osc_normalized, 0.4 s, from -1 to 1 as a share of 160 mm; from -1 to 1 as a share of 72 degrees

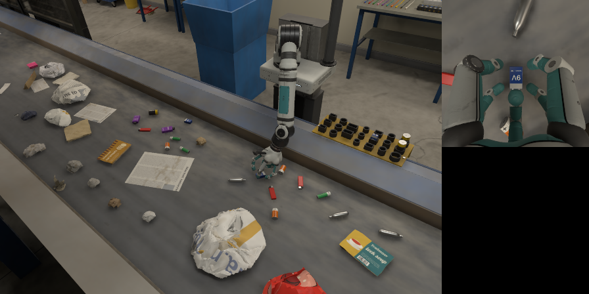R 582 212 28, 36 -22 -91, -93 -11 -34, 50, tips 0 -47 147, 44 -15 147, 18 25 147, 13 -17 93, -29 -10 147. Base. Camera 1488 843 1189, -53 -53 -66, -65 76 -8

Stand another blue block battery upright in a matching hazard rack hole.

[0.003, 0.000, -0.034, 0.000, 0.000, 0.000, 0.38, 0.000, 0.000, 0.000, 0.000, 0.000, 0.000, -0.006, -0.007, 0.000, 0.000, 0.000, 0.000, 0.015, 0.008, -0.005, 0.000, 0.000, 0.000]
